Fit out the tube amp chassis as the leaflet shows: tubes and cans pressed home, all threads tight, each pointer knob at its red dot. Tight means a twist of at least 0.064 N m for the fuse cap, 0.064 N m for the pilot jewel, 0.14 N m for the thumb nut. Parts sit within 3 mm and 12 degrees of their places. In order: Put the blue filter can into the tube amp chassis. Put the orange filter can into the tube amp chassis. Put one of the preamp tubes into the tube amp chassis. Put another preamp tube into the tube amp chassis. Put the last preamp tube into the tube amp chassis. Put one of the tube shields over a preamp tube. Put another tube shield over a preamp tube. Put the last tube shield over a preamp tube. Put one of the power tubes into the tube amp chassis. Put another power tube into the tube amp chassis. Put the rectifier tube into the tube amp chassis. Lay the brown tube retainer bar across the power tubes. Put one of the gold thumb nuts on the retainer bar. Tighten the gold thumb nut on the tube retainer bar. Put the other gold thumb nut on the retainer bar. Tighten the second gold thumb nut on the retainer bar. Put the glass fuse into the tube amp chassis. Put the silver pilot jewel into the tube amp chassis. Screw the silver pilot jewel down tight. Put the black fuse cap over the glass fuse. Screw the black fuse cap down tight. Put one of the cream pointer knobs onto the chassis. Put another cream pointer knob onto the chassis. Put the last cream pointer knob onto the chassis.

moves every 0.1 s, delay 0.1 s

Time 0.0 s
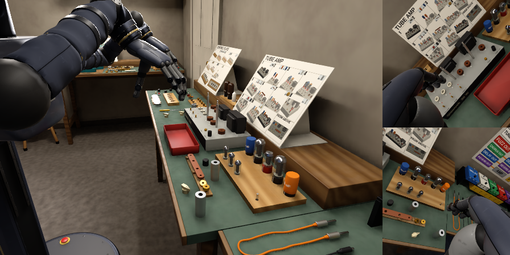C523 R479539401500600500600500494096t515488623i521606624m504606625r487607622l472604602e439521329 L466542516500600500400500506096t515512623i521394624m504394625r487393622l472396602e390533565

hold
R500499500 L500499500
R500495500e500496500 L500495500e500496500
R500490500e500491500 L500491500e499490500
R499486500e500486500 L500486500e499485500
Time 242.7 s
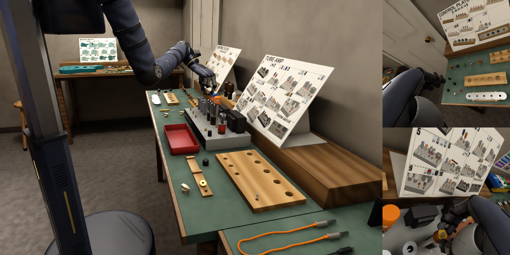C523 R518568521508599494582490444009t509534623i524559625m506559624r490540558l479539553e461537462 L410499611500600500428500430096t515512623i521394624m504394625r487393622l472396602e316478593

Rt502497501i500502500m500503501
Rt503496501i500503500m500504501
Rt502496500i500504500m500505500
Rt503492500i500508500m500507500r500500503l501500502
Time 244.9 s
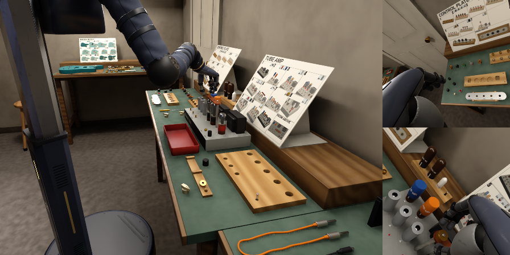C523 R518568522508600506573490568030t515524624i524569625m506569625r490540566l478539559e479529425 L410499611500600500428500430096t515512623i521394624m504394625r487393622l472396602e316478593

R501498499501456501500
R502499499501466501500
R503498499501483501500
Rt498500500i500496500m500496500
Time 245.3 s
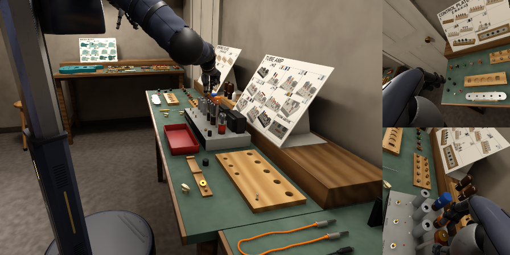C523 R518568521503600509525491596031t518523624i524569625m506569625r490540566l478539559e495512416 L410499611500600500428500430096t515512623i521394624m504394625r487393622l472396602e316478593

R502499500501499500500
Rt497500500i500495500m500496500
Ri500495500m500496500
Ri500495500m500496500
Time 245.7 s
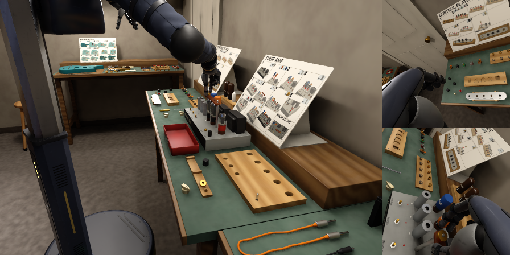C523 R518568521502599510523490597027t518522624i524565625m506565625r490540566l478539559e496510416 L410499611500600500428500430096t515512623i521394624m504394625r487393622l472396602e316478593

Ri500495500m500496500
Ri500495500m500496500
Ri500495500m500496500
R502500500i500495500m501500500
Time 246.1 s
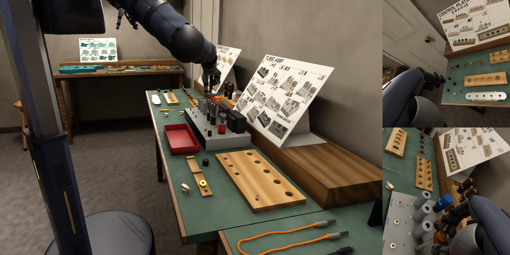C523 R518568521502599510523490597023t518522625i524559626m506561625r490540566l478539559e496510416 L410499611500600500428500430096t515512623i521394624m504394625r487393622l472396602e316478593

Rt497509499i499497499m500498499r500500499
Rt498521495i498492496m500493496r500500497l501500498
Rt500532490i497487494m499487494
Rt500533487i497485493m499486493r500500497l501501497
Rt500523491i498487495m499486494r500500497
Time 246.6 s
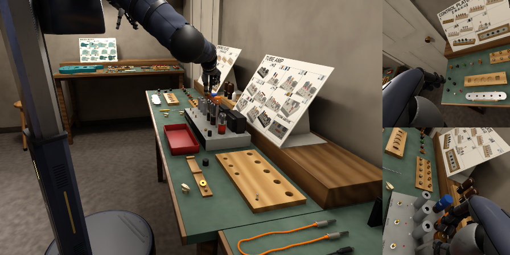C523 R518567522502599510523490597009t519533623i523555624m506558624r490540564l479539558e496510416 L409499611500600500428500430096t515512623i521394624m504394625r487393622l472396602e316478593

R502502499500504500500i498490496m500487494r500500497l500500498
R502503499500512500500i498490496m500487494r500500497l500500498
R502503499499518500500t500521491i497490496m499486493r500500497l500500498
R502503499499520500500
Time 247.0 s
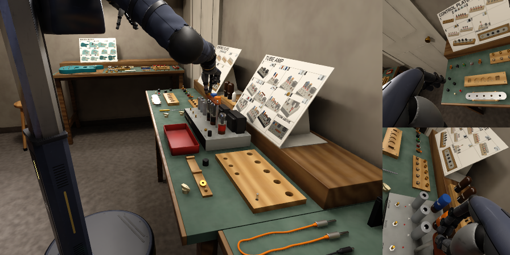C523 R518567522503599510530489595003t518536622i523551623m507558625r490540561l479540555e495512416 L409499611500600500428500430096t515512623i521394624m504394625r487393622l472396602e316478593

R502503498499521500500t501523490i498489495r500501498l500501498
R503503498499521499500
R504503497499521500500
R503503498500521500500r499501498l500501498
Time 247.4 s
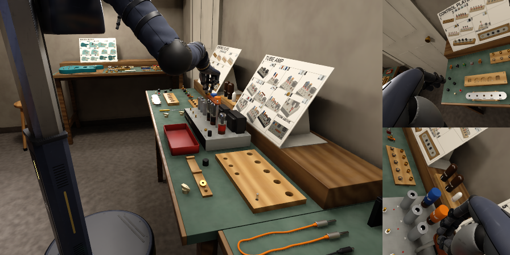C523 R517567522506599509556489582001t515537622i523549623m505557625r490541558l479541553e488520418 L409499611500600500428500430096t515512623i521394624m504394625r487393622l472396602e316478593

R503503498499521500500
R503503497499521500500
R503504497499522500500i497494496r500502499
R503504497499522500500
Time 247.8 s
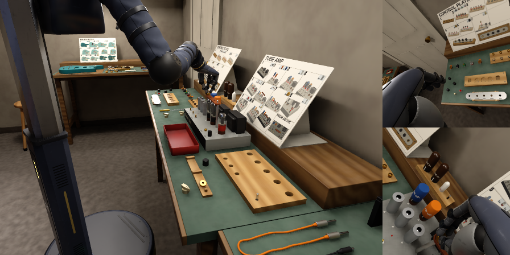C523 R517567522508599507577489563000t512538622i523547622m505558625r490542556l478542551e480528424 L409499611500600500428500430096t515512623i521394624m504394625r487393622l472396602e316478593

R503504496499521500500
R504503495499521500500
R504503495499522500500
R503503495499522501500e490507521
